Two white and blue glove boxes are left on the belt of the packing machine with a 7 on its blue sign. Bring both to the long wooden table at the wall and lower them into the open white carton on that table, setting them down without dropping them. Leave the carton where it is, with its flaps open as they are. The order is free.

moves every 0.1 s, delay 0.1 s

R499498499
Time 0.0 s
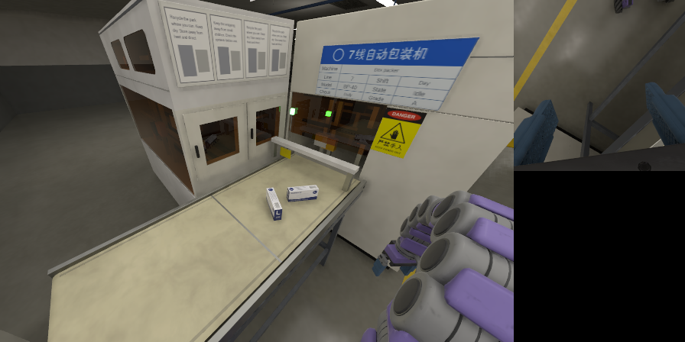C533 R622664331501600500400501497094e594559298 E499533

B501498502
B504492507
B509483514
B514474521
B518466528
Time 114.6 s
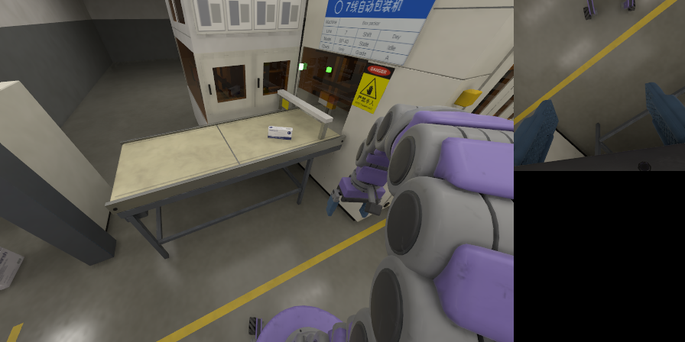C543 R571617328500600500400500504094e550528283 E503542

B573478511
B573477511
B573477512
B572478512
B572478511
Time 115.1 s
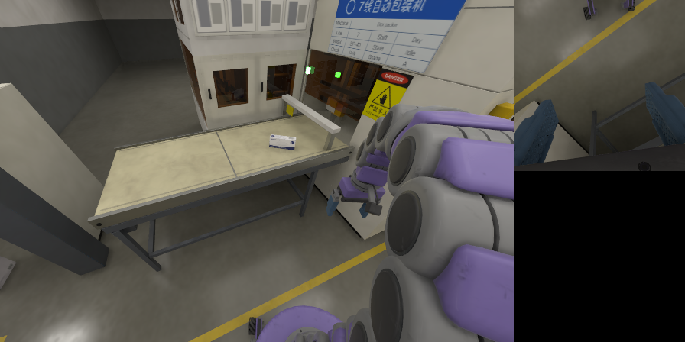C543 R570617327500600500400500504094e550528283 E503542

B571478511
B570479511
B570479511
B568479510
B567479510
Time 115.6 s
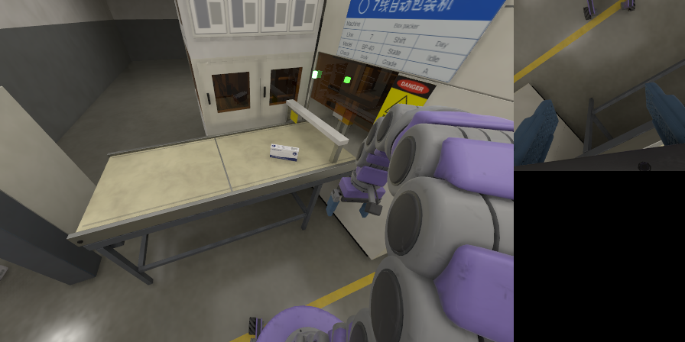C543 R571617327500600500400500504094e550528283 E503542

B565480510
B563481510
B562481510
B559481510
B557482509
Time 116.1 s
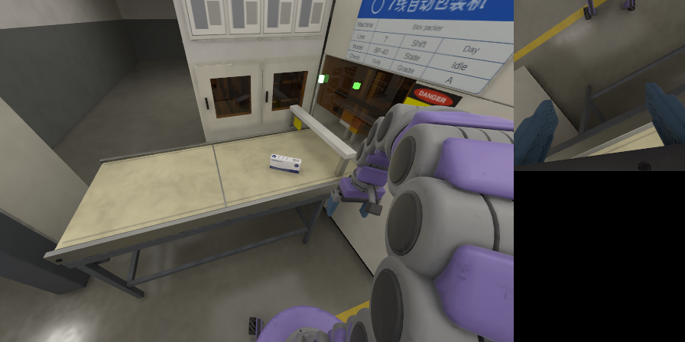C543 R571617327500600500400500504094e550528282 E503542

B555483508
B553484508
B550485508
B548485508
B545486507
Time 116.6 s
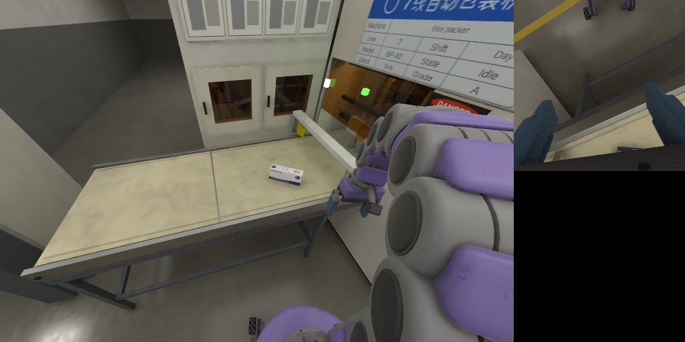C543 R570617327500600500400500504094e549528281 E503542

B542487507
B539488506
B536489506
B532490505
B529490504
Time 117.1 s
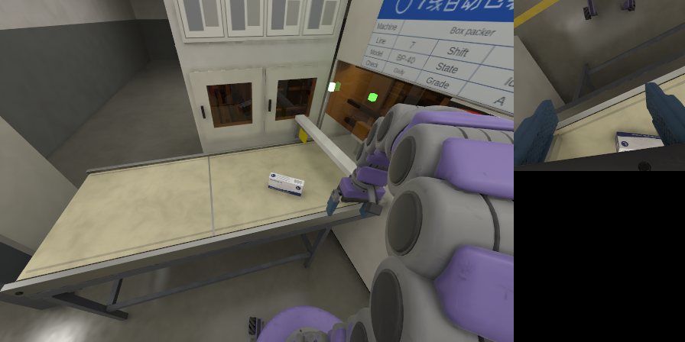C543 R570617327500600500400500504094e549528280 E503542

B526491504
B523493504
B519494503
B516495502
B513496502
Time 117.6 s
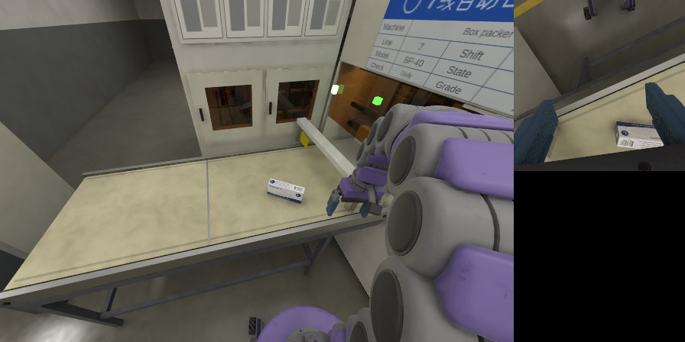C543 R570617327500600500400500504094e549528279 E503542

B509497502
B505499501
hold
hold
hold
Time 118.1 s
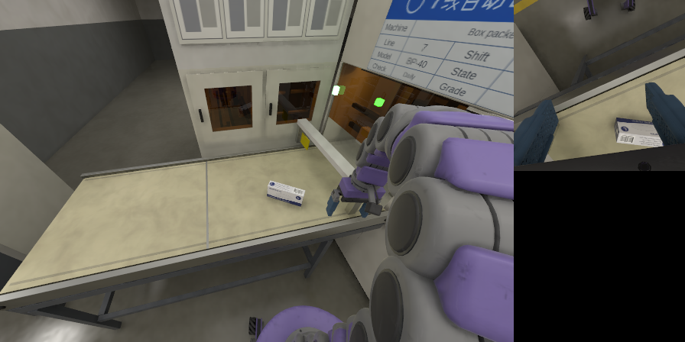C543 R570617327500600500400500504094e549528279 E503542

hold
hold
R495511517500493500500
R490523535501485500500
R488528545501482501500
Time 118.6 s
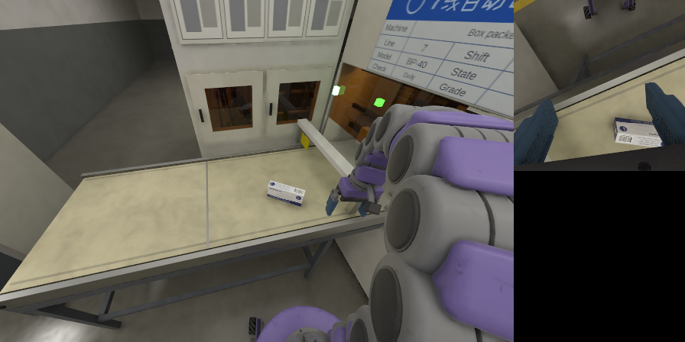C542 R569620333500600500400500496094e550531287 E503542

R488526543502482501500
R488527541502483501500
R487527542502483500500
R487528543502482500500
R487527543502482501500
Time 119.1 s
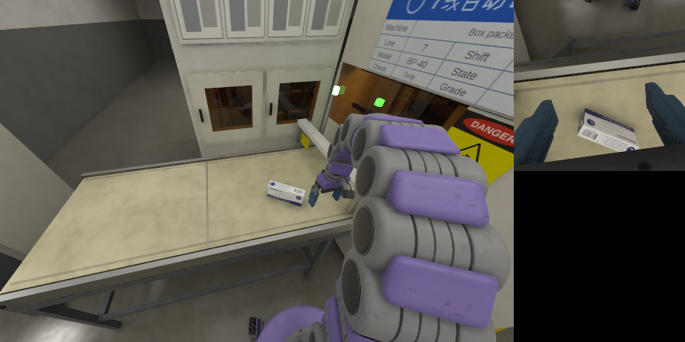C543 R562635356499600500407499464094e552542309 E503542

R488527543502482501500
R488528543502482501500
R488527543503483501500
R488528541503483501500
R488527542502482500500
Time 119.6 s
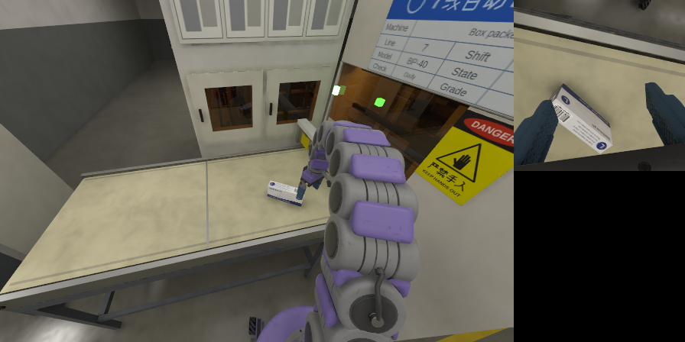C543 R556651380497600501423498436094e551558331 E503542

R488527543502482500500
R487528543503483501500
R488527541503483501500
R490524535502482501500
R491523531502482501500
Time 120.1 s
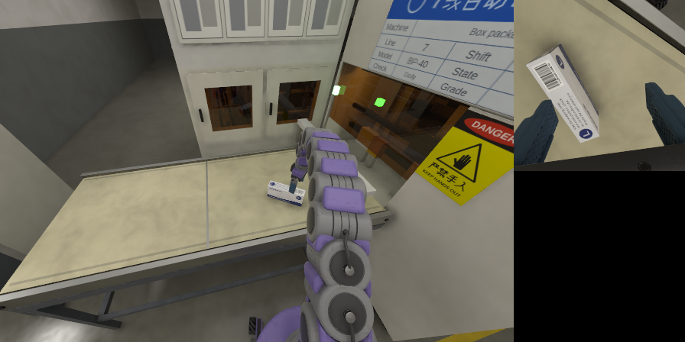C543 R549666402495600501448498414094e547578350 E503542

R492525529503487500500
R492529528502493500500
R492534528
R494537525
R495533518
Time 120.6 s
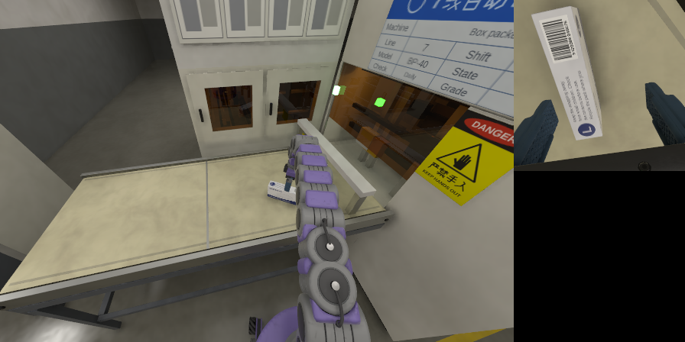C543 R544682418494600501463498407094e544602362 E503542

R497526512502500500500
R498514506
R500504501
hold
hold
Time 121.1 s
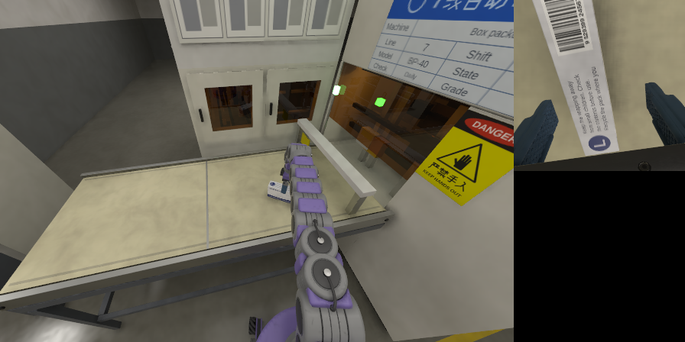C543 R543691423494600502463500407094e544612365 E503542

hold
hold
R501499500
R502499500
hold
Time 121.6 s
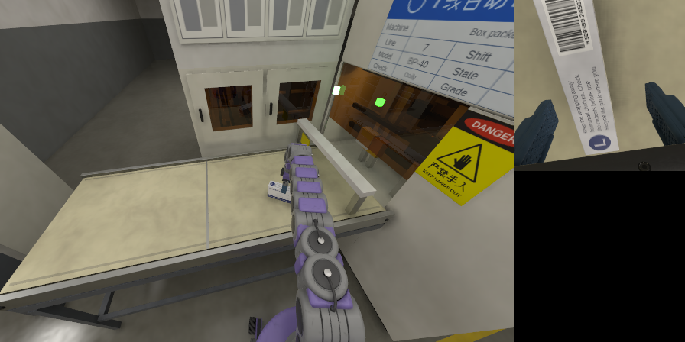C543 R543691423494600502463500407094e544612365 E503542

R501498499
hold
hold
R503505505502500496500
R506512510503500492500
R504521508503500494500
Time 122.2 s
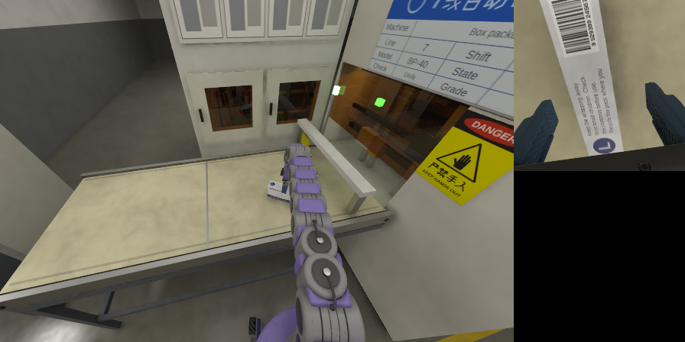C543 R544694426500600504463504407094e542616366 E503542

R502527501
R502528498
R501527498
R500524498
R501519498
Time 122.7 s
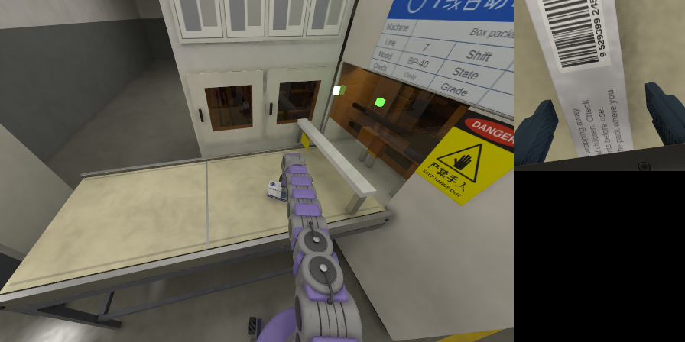C543 R545709426502600505463506407094e541627366 E503542

R501510499
hold
R500498499
R501498499500500500460
R501499499500500500460
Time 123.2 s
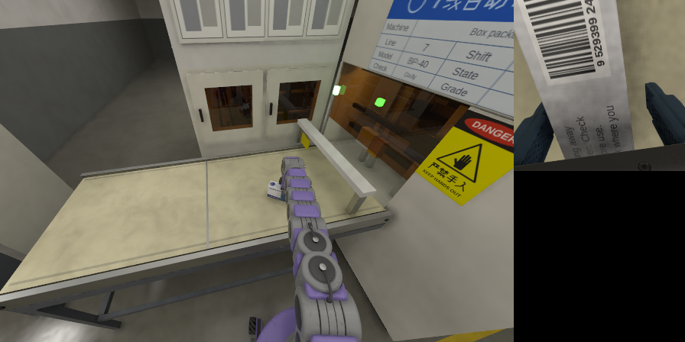C543 R545712426502600506463506407092e541630367 E503542

R501499499500500500460
R500497499500500500460
R500498499500500500460
R501498499500500500460
R501499498500500500460
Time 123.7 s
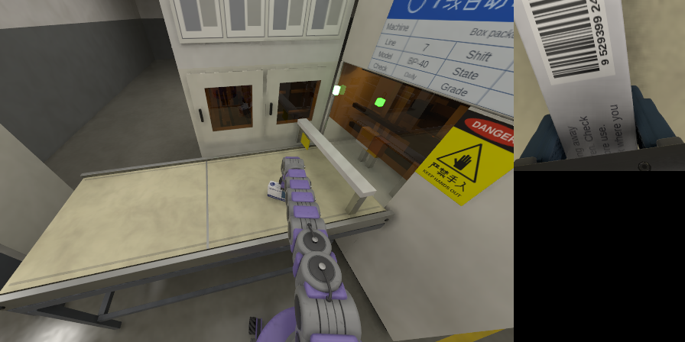C543 R545712427502600505463506407058e541630367 E503542

R501499498500500500490
R501499498500500500490
R501499498501500500490
hold
R501499499500500500500
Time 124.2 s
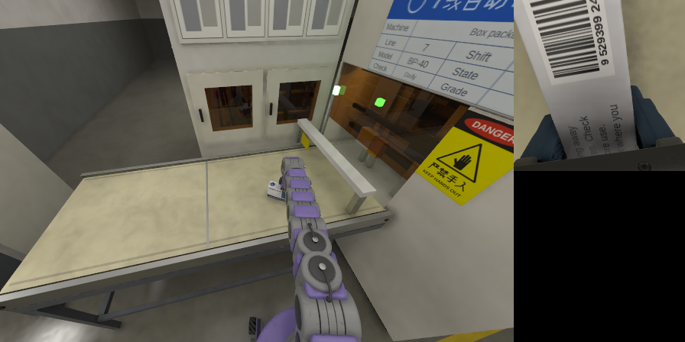C543 R545712426502600506463506407058e542629367 E503542

hold
hold
hold
R500486499
R500472499
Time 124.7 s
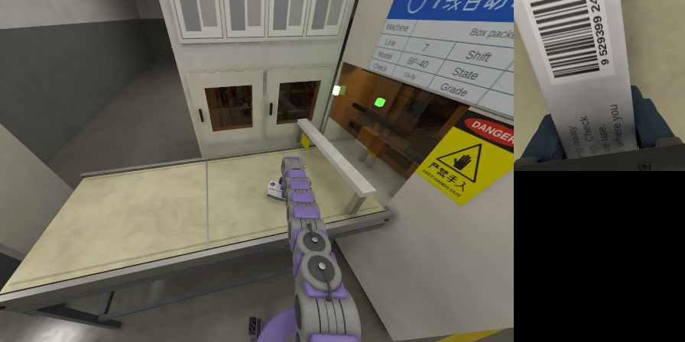C543 R545711426502600505463505407058e541629366 E503542

R500454498
R501447498
R501443500
R501444499
R504450493500502500500e495475496
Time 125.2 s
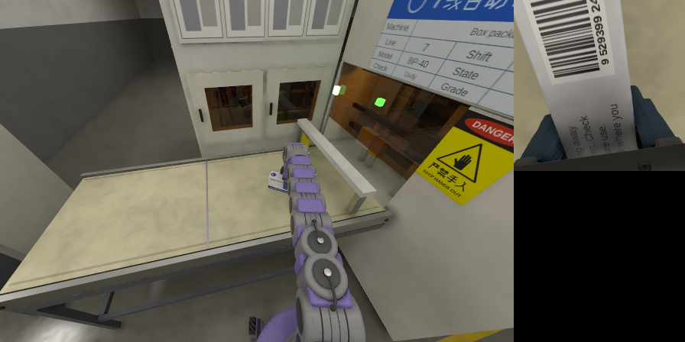C543 R545684426502600506463506407057e542609364 E503542

R506458485500503500500
R508464478499507500500
R513470472499511500500
R516474468499513501500
R517473460499514501500
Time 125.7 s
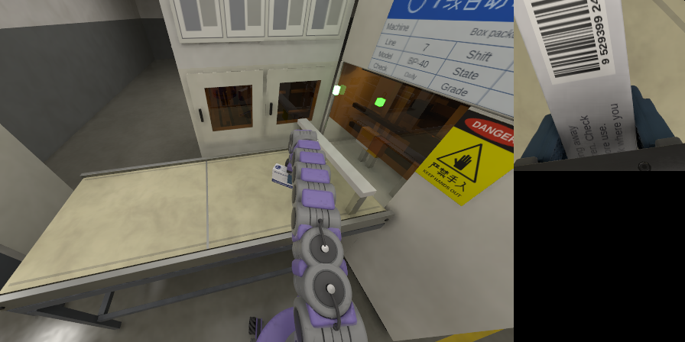C543 R550668414502600505449506414057e544584354 E503542

R518471457499515500500
R520470455498516500500
R520470456498516501500
R520470456499516501500
R520470456499516501500
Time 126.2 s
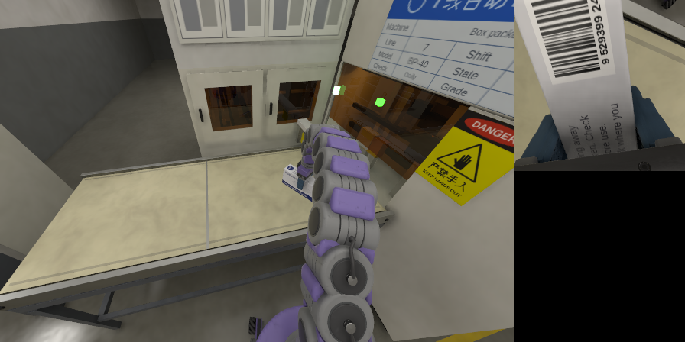C543 R560654391502600504427505432057e553562335 E503542

R519471455498516501500
R519471456498516501500
R520470457499516500500e518476463
R519471455499516500500e517477462
R519471456499516501500e513477463
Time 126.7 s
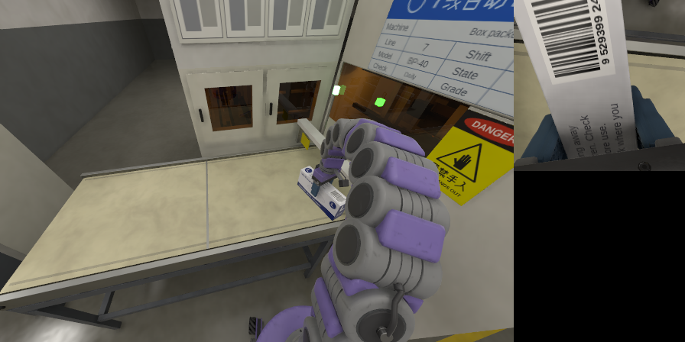C543 R570639367502600503410503456057e562547314 E503542

R520471456499516501500e511478463
R519471457498516501500
R519470457499516501500
R519472456499516501500
R518472455498516501500
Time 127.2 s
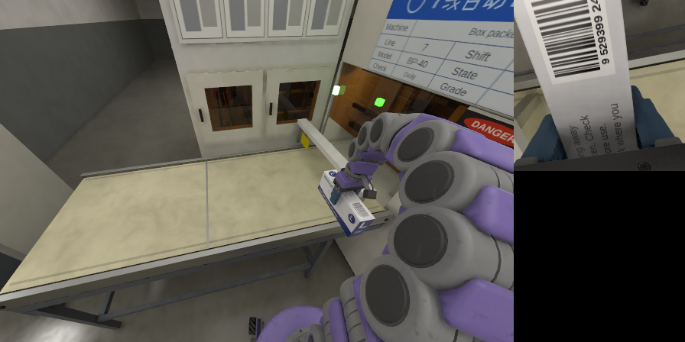C543 R580625344500600502401501485057e567536291 E503542

R518471456498516500500
R517474463499514500500
R510484478499509500500
R503493493
hold
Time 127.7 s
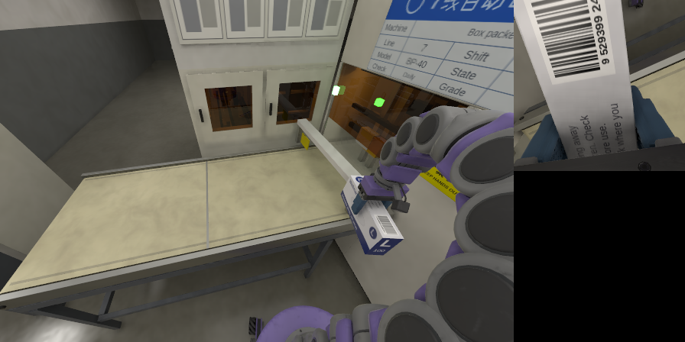C543 R587616329500600500400500504057e568531278 E503542

hold
hold
hold
R499497499
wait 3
B499502503
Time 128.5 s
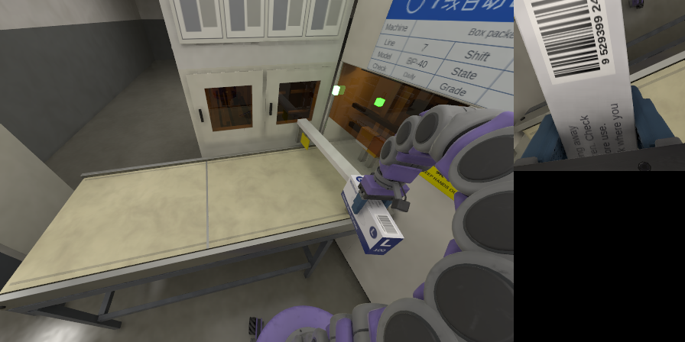C543 R587616329500600500400500504057e568530278 E503542

B496506509
B492511517
B487517525
B483523532
B479527540
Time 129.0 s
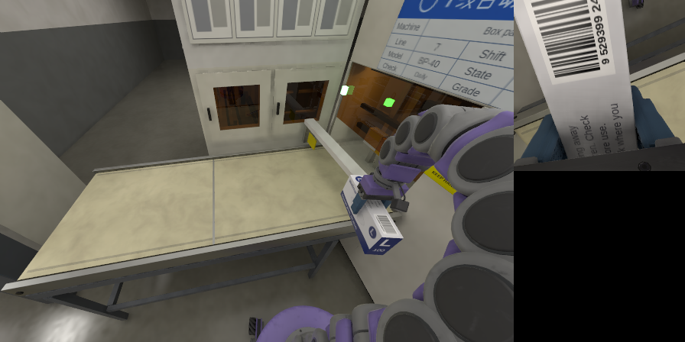C543 R585617329500600500400500504057e563530277 E503542

B475532548
B472535554
B469539560
B466542565
B463546570
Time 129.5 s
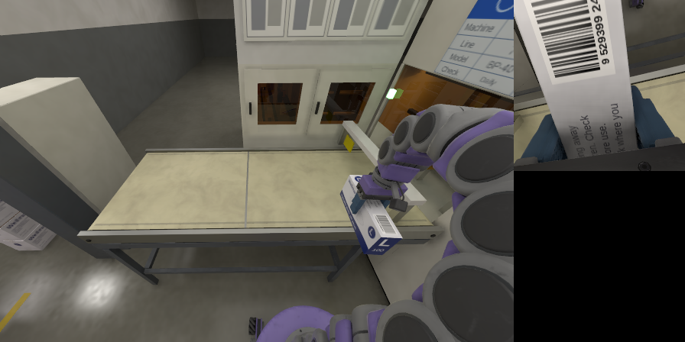C543 R585616329500600500400500504057e562530277 E503542

B460548575
B458550578
B457552580
B456553582
B455553583
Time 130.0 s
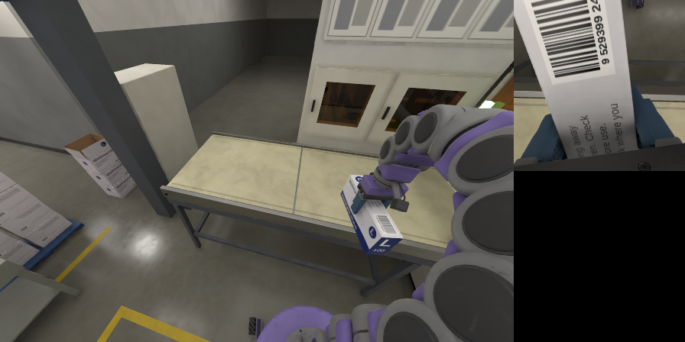C543 R586616329500600500400500504057e563530277 E503542

B455553583
B456553582
B456552581
B458550578
B460549576
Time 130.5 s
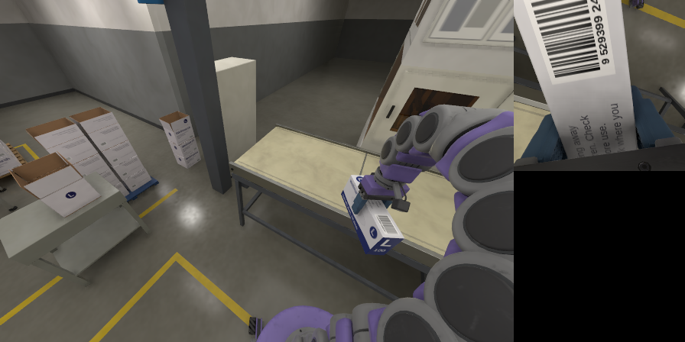C543 R587616329500600500400500504057e565530277 E503542

B462546572
B464544568
B467540562
B470537556
B474533550
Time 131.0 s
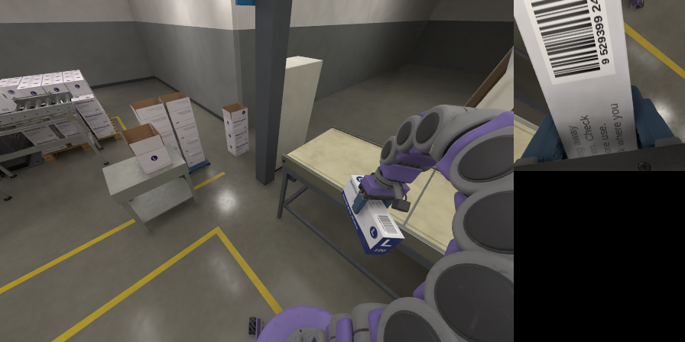C543 R588616329501600500400501504057e567530278 E503542

R502498498 B478529543
B482524536
B486519529
B489513521
B493508512
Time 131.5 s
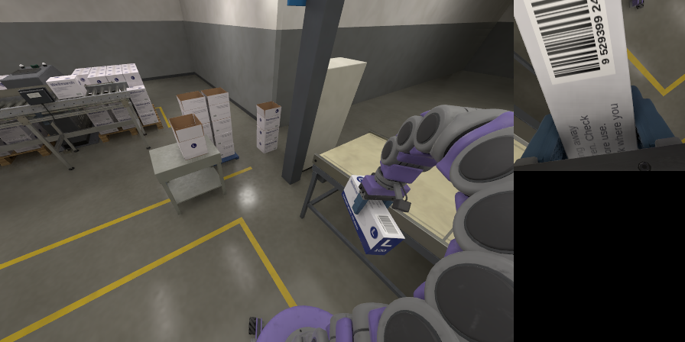C543 R588616329500600500400501504057e570530278 E503542

B498503505
B503502503
B508504506
B513507512
B517510517
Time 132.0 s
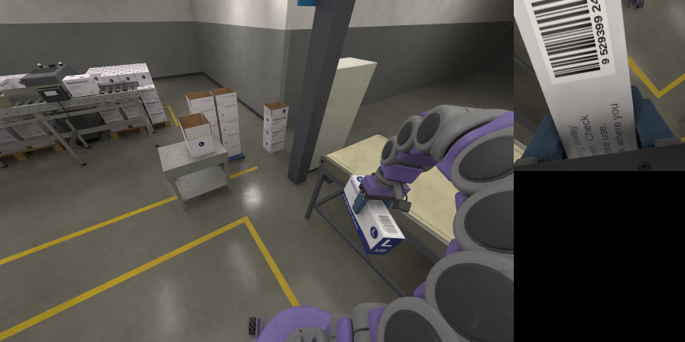C542 R587616329500600500400500504057e567531280 E503542

B522512521
B527515526
B532517531
B536519535
B539521538
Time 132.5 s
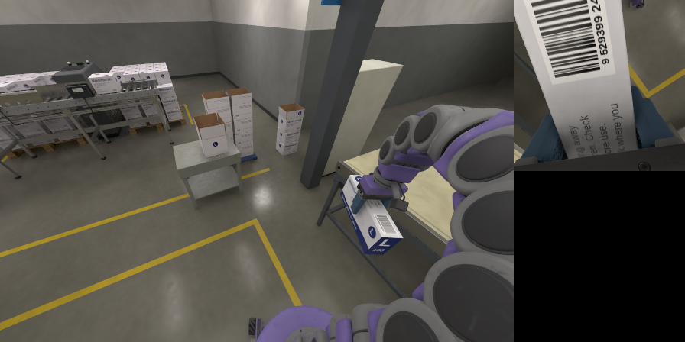C543 R586616329500600500400500504057e565530281 E503542

B543524542
B547527547
B550529550
B553531552
B555532554
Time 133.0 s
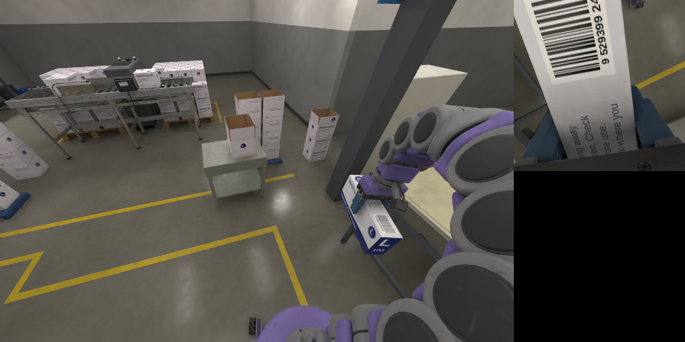C543 R585616329500600500400500504057e563530282 E503542

B558534557
B559535560
B561536561
B562537562
B563538563
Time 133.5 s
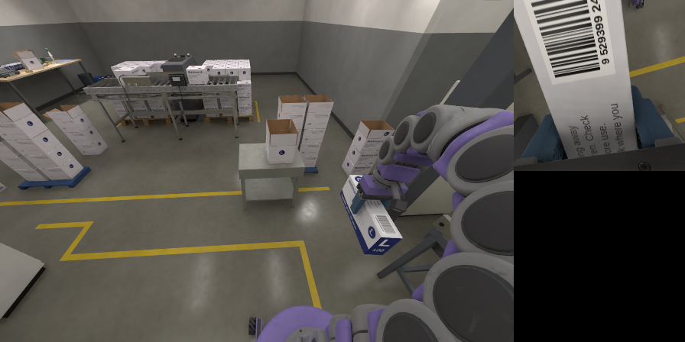C543 R585616329500600500400500504057e563530282 E503542

B564538564
B564538564
B563538563
B563538563
B562537562
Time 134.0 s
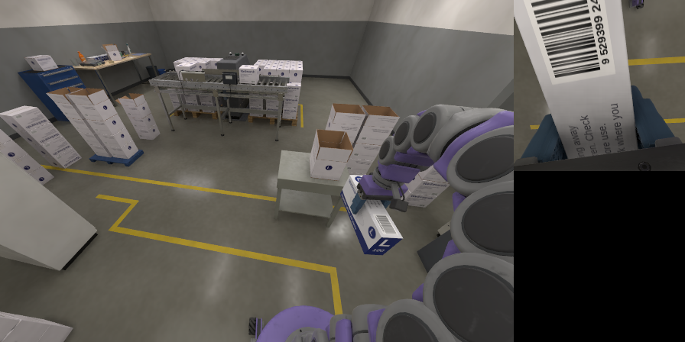C543 R585616329500600500400500504057e563530282 E503542

B561536561
B560535560
B558534557
B555532554
B552530552
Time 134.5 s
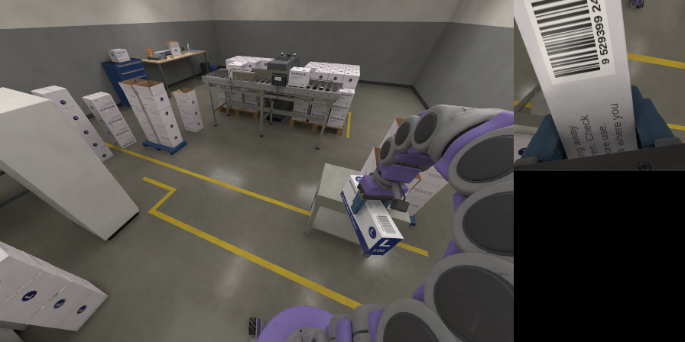C543 R586616329500600500400500504057e565530281 E503542

B549528549
B547527546
B543525543
B538522539
B534519534
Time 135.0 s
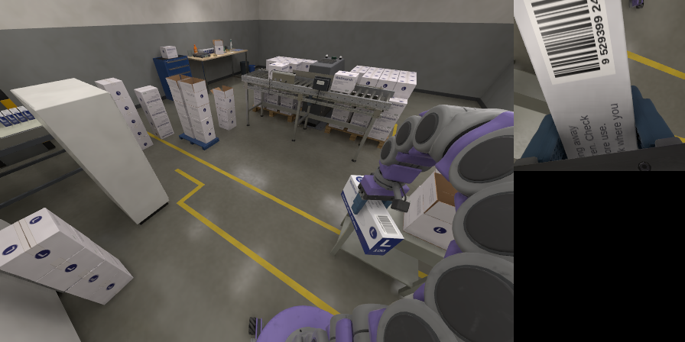C543 R586616329500600500400500504057e566530280 E503542

B531517530
B527515526
B522512521
B517509516
B511506512
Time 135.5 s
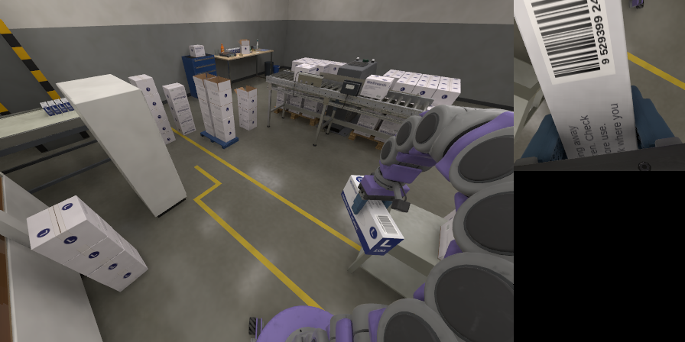C543 R587616329500600500400500504057e568530278 E503542

B506504507
B503501503
B503500501
B505499501
B508499501
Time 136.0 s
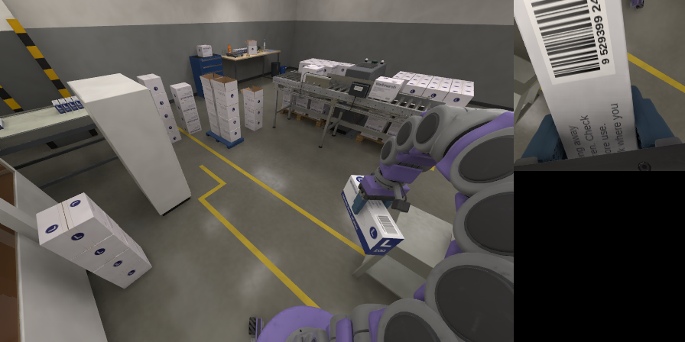C543 R587616329500600500400500504057e569530279 E503542

B512498503
B516498504
B519498505
B523498506
B526497506
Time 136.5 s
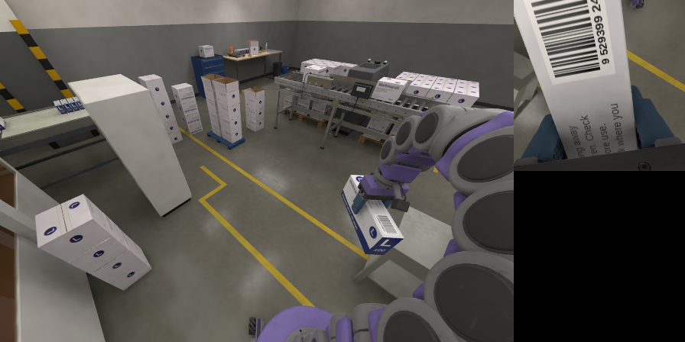C543 R587616329500600500400500504057e568530280 E503542

B529496507
B532496508
B535496509
B538495510
B541495510
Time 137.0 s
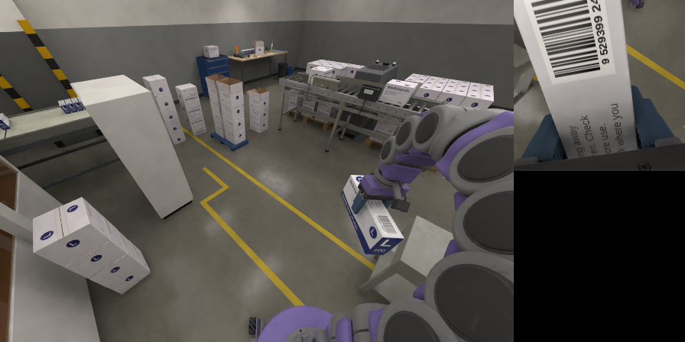C543 R587616329500600500400500504057e568530281 E503542

B544495511
B547495512
B550494513
B552494513
B555494514
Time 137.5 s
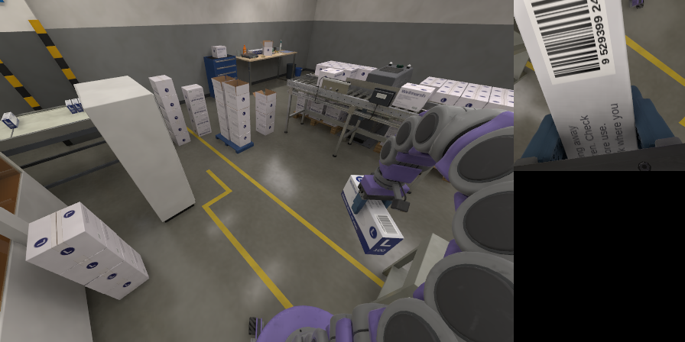C543 R587616329500600500400500504057e569530282 E503542

B557493514
B560493515
B561493516
B563493516
B566493516
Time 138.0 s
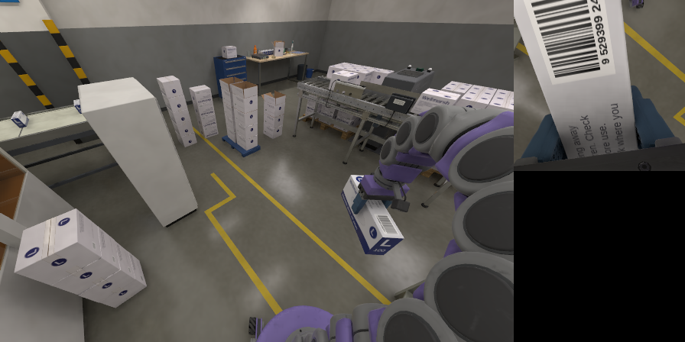C543 R587616329500600500400500504057e568530282 E503542

B567493517
B569492518
B570492518
B571492518
B572492518
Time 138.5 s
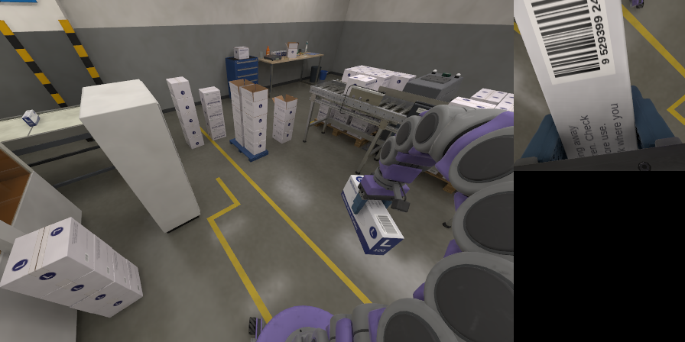C543 R587616329500600500400500504057e568530282 E503542

B573492518
B574492519
B575492519
B576492519
B576492519
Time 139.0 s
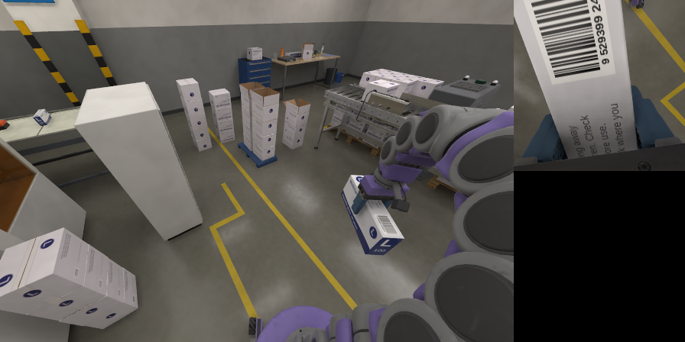C543 R586616329500600500400500504057e568530283 E503542

B576492519
B577491520
B576491520
B576492519
B575492519
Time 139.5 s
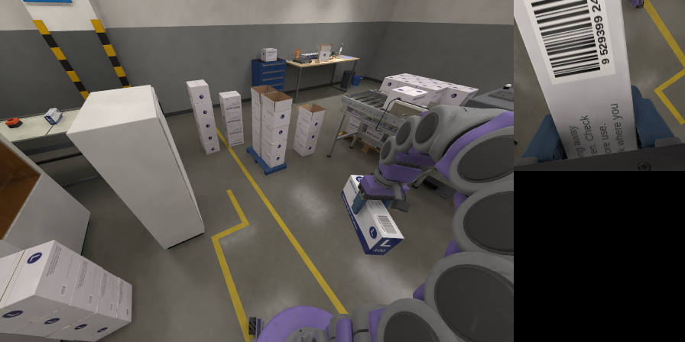C543 R586616329500600500400500504057e568530282 E503542

B575492519
B574492519
B574492518
B572492518
B571492518
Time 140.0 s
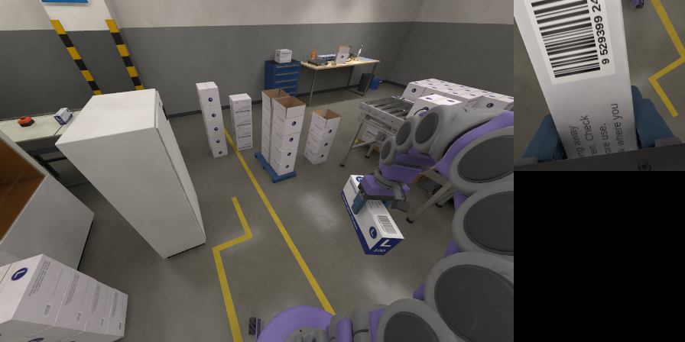C543 R586616329500600500400500504057e568530282 E503542

B570492518
B569492517
B567493517
B565493517
B563493516
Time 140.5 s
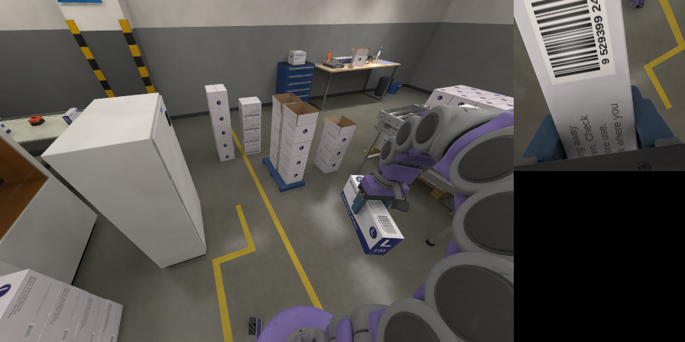C543 R586616329500600500400500504057e568530282 E503542

B561493515
B559493515
B557493514
B554494514
B552494513
